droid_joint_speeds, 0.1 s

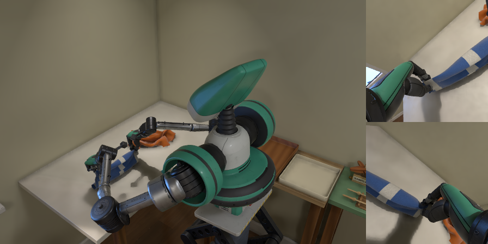R joints 55 25 -56 89 21 -73 51, 610 -78 90, 9 1 -100, 100 0 9, 3, tips 16 32 125, 25 48 125, 5 51 125, -10 43 56, -22 42 50. L joints 57 41 -59 95 33 -65 47, 601 157 94, 9 -1 -100, -99 7 -9, 3, tips 15 -37 126, 23 -55 126, 7 -55 125, -10 -43 56, -22 -41 51. Torso joints 276. Base. Camera -424 848 1072, 52 -68 -51, -79 -61 0

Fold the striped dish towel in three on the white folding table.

[-0.11, 0.04, -0.03, 0.12, -0.08, 0.00, 0.08, 1.00, 0.000, 0.000, 0.000, 0.000, 0.000, 0.000, 0.000, 0.000, 0.000, 0.000, 0.000, 0.000, 0.000, 0.000, 0.000, -0.13, 0.10, 0.00, 0.18, -0.09, 0.00, 0.11, 1.00, 0.000, 0.000, 0.000, 0.000, 0.000, 0.000, 0.000, 0.000, 0.000, 0.000, 0.000, 0.000, 0.000, 0.000, 0.000, 0.000, 0.000, 0.000, 0.00]
